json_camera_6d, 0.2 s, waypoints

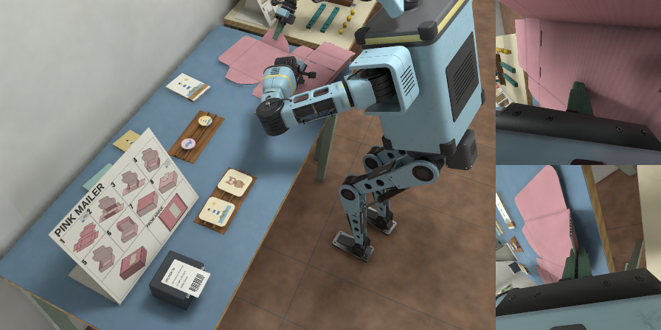R 126 -572 2037, -38 87 30, 43 -12 89, 2. L 220 -347 1881, 38 9 92, -45 89 10, 0. Base. Camera 2041, 0 -64 -77
{"right": {"position": [0.126, -0.572, 2.037], "rotation": [-0.815, -0.474, 0.335, 0.434, -0.115, 0.893], "gripper": 0.002}, "left": {"position": [0.220, -0.347, 1.881], "rotation": [0.809, 0.447, -0.382, -0.446, 0.890, 0.096], "gripper": 0.000}, "base": [0.000, 0.000, 0.000]}

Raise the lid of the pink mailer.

{"right": {"position": [0.132, -0.582, 2.019], "rotation": [-0.800, -0.551, 0.236, 0.373, -0.150, 0.916], "gripper": 0.000}, "left": {"position": [0.221, -0.339, 1.891], "rotation": [0.810, 0.441, -0.385, -0.449, 0.890, 0.076], "gripper": 0.000}, "base": [0.000, 0.000, 0.000]}
